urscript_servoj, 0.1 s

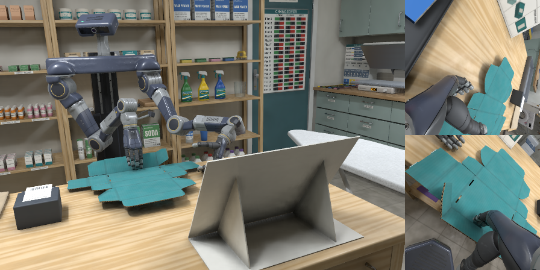R joints -67 33 29 98 -28 -110 27, 370 59 894, -34 1 -94, 94 -1 -34, 96, tips 15 -12 123, 21 106 124, 4 106 125, -13 107 122, -28 104 102. L joints 21 53 25 41 38 -104 39, 599 263 936, -7 -100 -4, -59 0 81, 82, tips 15 3 124, 21 -94 125, 4 -94 125, -13 -95 121, -28 -96 106. Torso joints 580. Base. Camera 1773 -190 1347, -90 36 -25, 38 92 -3
servoj([-1.1777, 0.5681, 0.5135, 1.7117, -0.4965, -1.9285, 0.4741]) # right
rq_move(0) # right
set_thumb([0.015, -0.012, 0.123]) # right
set_index([0.021, 0.106, 0.124]) # right
set_middle([0.004, 0.106, 0.125]) # right
set_ring([-0.013, 0.107, 0.122]) # right
set_little([-0.028, 0.104, 0.102]) # right
servoj([0.3651, 0.9239, 0.4343, 0.7166, 0.6675, -1.8222, 0.6775]) # left
rq_move(36) # left
set_thumb([0.015, 0.003, 0.124]) # left
set_index([0.021, -0.094, 0.125]) # left
set_middle([0.004, -0.094, 0.125]) # left
set_ring([-0.013, -0.095, 0.121]) # left
set_little([-0.028, -0.096, 0.106]) # left
set_torso([0.580])
set_base([0.000, 0.000, 0.0000])

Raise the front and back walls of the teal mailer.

servoj([-1.1808, 0.5566, 0.5179, 1.7073, -0.4866, -1.9192, 0.4801]) # right
servoj([0.3664, 0.9268, 0.4339, 0.7115, 0.6672, -1.8213, 0.6773]) # left
rq_move(42) # left
set_thumb([0.015, 0.001, 0.124]) # left
set_middle([0.004, -0.094, 0.126]) # left
set_little([-0.027, -0.096, 0.107]) # left
